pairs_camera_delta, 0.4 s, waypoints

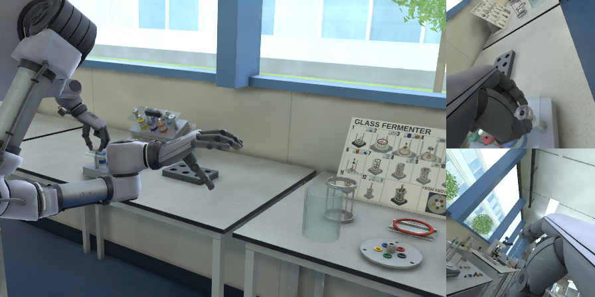R 0 35 1068, 85 53 4, 52 -80 -29, 96, tips 15 -12 123, 26 105 124, 5 106 125, -16 106 122, -40 102 103. L -482 -4 1828, -1 96 27, -100 -3 9, 19, tips 15 -30 124, 22 -65 125, 5 -63 125, -12 -43 56, -28 -40 51. Base. Camera 1425, 3 -96 -27

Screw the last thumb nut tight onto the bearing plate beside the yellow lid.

R: position x=+0 y=+0 z=+0 thumb thumb_x=+0 thumb_y=+0 thumb_z=+0 index index_x=+0 index_y=+0 index_z=+0 middle middle_x=+0 middle_y=+0 middle_z=+0 ring ring_x=+0 ring_y=+0 ring_z=+0 little little_x=+0 little_y=+0 little_z=+0 | L: position x=+0 y=+9 z=+2 grip=-15 thumb thumb_x=+5 thumb_y=-32 thumb_z=-14 index index_x=-2 index_y=+19 index_z=-7 middle middle_x=+0 middle_y=+15 middle_z=-7 ring ring_x=+0 ring_y=+0 ring_z=+0 little little_x=+0 little_y=+1 little_z=+0 | base forward=+0 left=+0 turn_left=+0.0
